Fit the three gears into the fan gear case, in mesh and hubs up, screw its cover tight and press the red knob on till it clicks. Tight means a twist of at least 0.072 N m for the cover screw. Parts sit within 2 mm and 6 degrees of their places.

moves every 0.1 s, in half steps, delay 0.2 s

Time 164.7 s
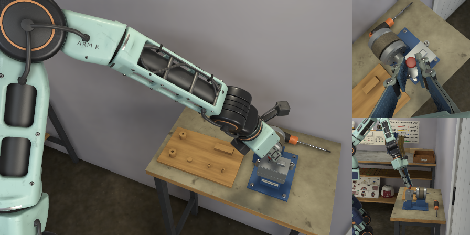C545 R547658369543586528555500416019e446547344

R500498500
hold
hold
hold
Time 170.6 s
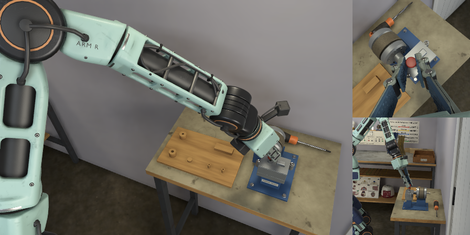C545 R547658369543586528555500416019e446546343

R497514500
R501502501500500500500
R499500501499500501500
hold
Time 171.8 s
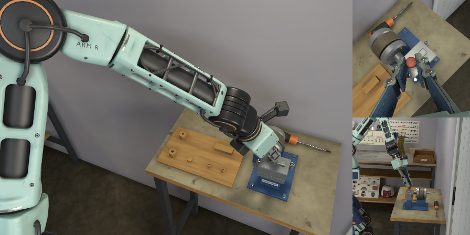C545 R547658369543586528555500416019e446546342

R501498499
R501506499
R501512499
R499512499
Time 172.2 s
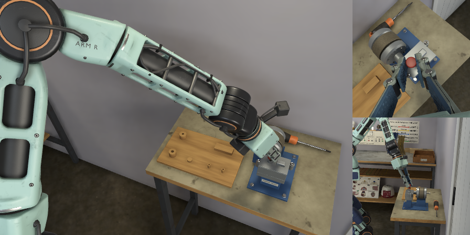C545 R547658369543586528555500416019e446546342

R497516500
R501502501
R500500500
hold
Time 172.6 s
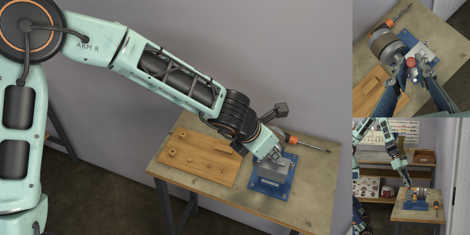C545 R547658369544585528554500416019e447546342

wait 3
R499502501
R499500501
R499498501
R497496503
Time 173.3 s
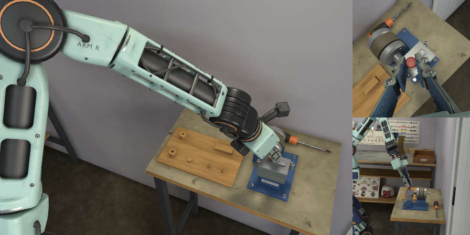C545 R547658369544586528554500416019e447546342

R499498504
R499504501
R500510500
R500512500
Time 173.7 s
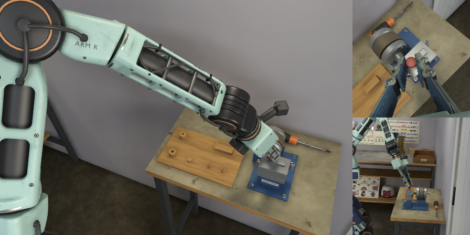C545 R546658370543586528555500416019e446546342

R499514501
R500502500500500500500
R500500500499500501500
hold
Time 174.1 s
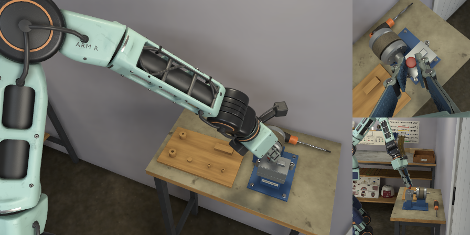C545 R547658370544585528554500416019e447546342

hold
R500502500
hold
hold
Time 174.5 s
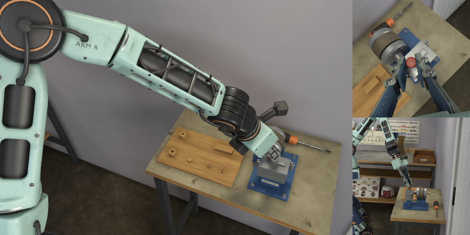C545 R547658370544585528554499416019e446546342

R500500500500500503500
R500498500
R501498501
R506498500
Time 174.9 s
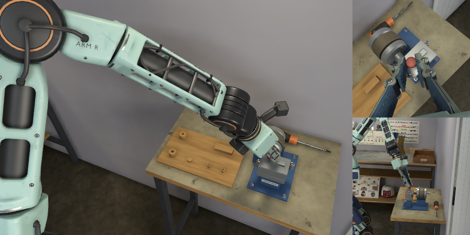C545 R547658369543586528554500416019e446546342

R506502500
R503508500
R501510501
R500512500
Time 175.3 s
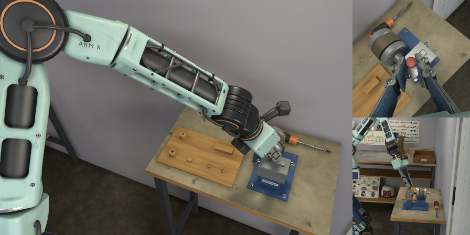C545 R547658370543586528554500416019e447546342

R500510500
R500508500
R500508500
hold
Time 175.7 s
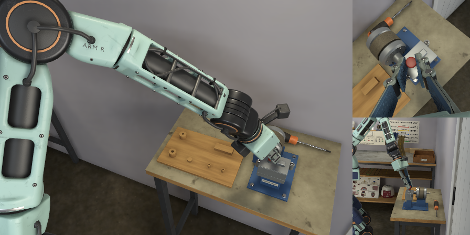C545 R547660370543586528554500416019e448547343

hold
R499502501
R499498501
hold
R500496500
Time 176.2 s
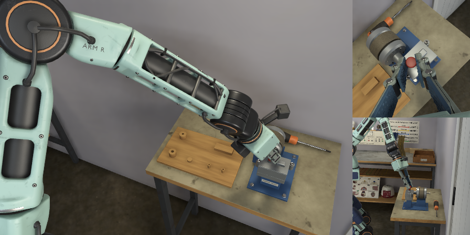C545 R547660370543586528554500416019e448547343

hold
hold
R499502501
R499504501500500500515
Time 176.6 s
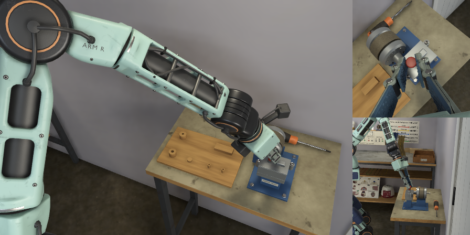C545 R547660370543586528554500416019e448547343

hold
hold
hold
R499498499
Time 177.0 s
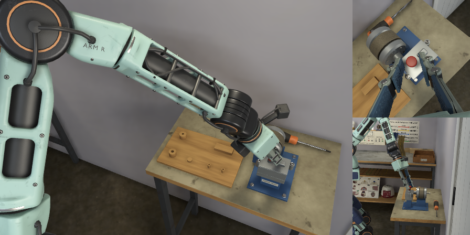C545 R547660370543586528554500416034e448547343

R496488496
R489476492
R480458486
R472440483
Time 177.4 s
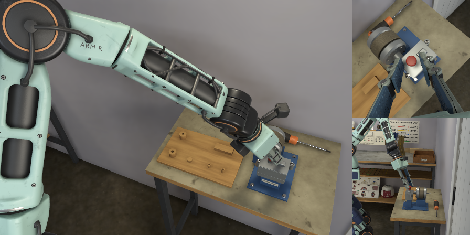C545 R547659369543586528555500416034e447546342

R467422482499500499500e441466461
R466414480e435468458
R470420482500500500500e442474459
R476436482e456482468
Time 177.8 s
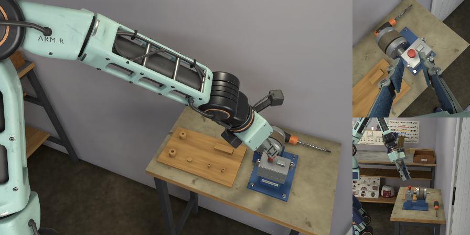C545 R540645365543586528555499416034e438540335

R483456489
R489470494
R494484497
hold
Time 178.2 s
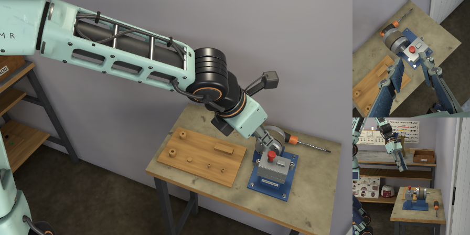C545 R535632362543586528555500416034e428535327

hold
hold
hold
hold
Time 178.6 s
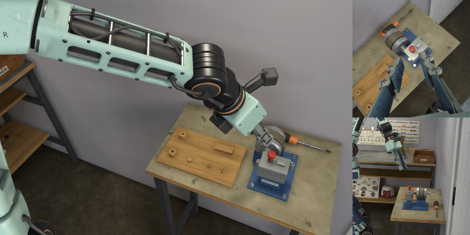C545 R535631362543586528555500416034e426535326

hold
hold
hold
hold
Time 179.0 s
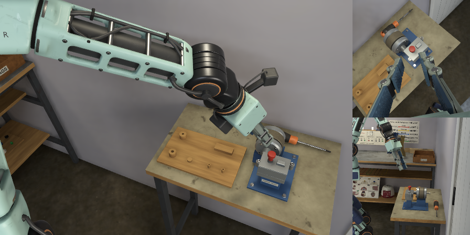C545 R535631362543586528555500416034e426535326

hold
hold
hold
hold
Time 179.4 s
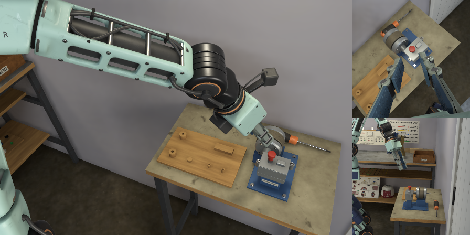C545 R535631362543586528555500416034e426535326

done
